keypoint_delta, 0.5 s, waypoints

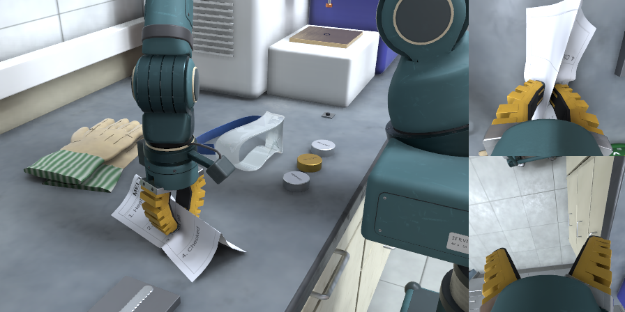R 595 296 1062, 0 100 0, -89 0 46, 87. L -85 401 600, 0 100 0, -72 0 -70, 10. Camera 1229, 0 45 89, 100 1 0

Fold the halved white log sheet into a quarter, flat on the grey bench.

R500500500 L500497500504501503496501496
